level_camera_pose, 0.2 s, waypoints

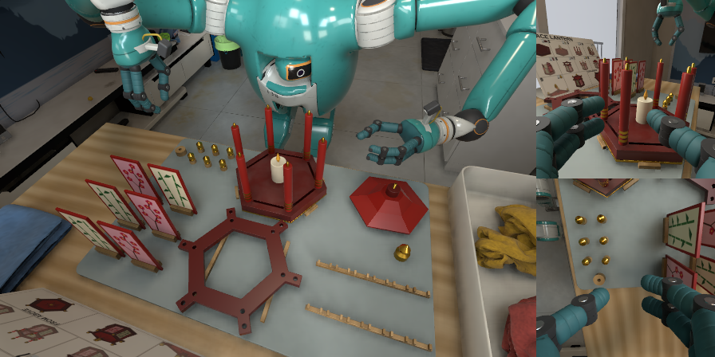R -259 308 518, 1 100 0, -33 0 -94, 30, tips 0 -24 145, 12 22 147, -12 23 146. L 193 405 455, -98 0 -19, -19 0 98, 40, tips 0 29 145, 12 -28 146, -12 -28 146. Base. Camera 1340, -5 74 67, 100 7 0
R435577380501600500467500406030t500500500i500500500m500500500 L548601364402500481481500598040t500500500i500500500m500500500 B500500500

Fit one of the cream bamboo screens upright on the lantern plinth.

R435577380501600500466500406030 L550601367402500481481500598039t500501500 B513497500
